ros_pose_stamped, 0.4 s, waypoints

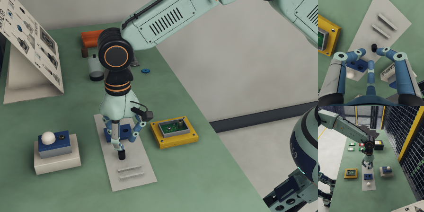R 572 38 56, 1 0 -100, 97 23 1, 30, tips 0 -23 146, 21 11 146, -20 12 147. Base. Camera 552 716 620, -9 -82 -57, -99 12 -1
pose: {position: {x: 0.5722, y: 0.0380, z: 0.0559}, orientation: {x: 0.620, y: 0.784, z: 0.002, w: 0.003}}
gripper: {position: 0.0304}
thumb: {thumb_x: 0.0000, thumb_y: -0.0230, thumb_z: 0.1463}
index: {index_x: 0.0205, index_y: 0.0114, index_z: 0.1464}
middle: {middle_x: -0.0200, middle_y: 0.0115, middle_z: 0.1466}
base: {forward: 0.0000, left: 0.0000, turn_left: 0.000}

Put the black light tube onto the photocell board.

pose: {position: {x: 0.5756, y: 0.0488, z: 0.0561}, orientation: {x: 0.620, y: 0.784, z: 0.002, w: 0.002}}
gripper: {position: 0.0306}
thumb: {thumb_x: 0.0000, thumb_y: -0.0227, thumb_z: 0.1463}
index: {index_x: 0.0207, index_y: 0.0113, index_z: 0.1463}
middle: {middle_x: -0.0196, middle_y: 0.0112, middle_z: 0.1465}
base: {forward: -0.0002, left: 0.0000, turn_left: 0.000}
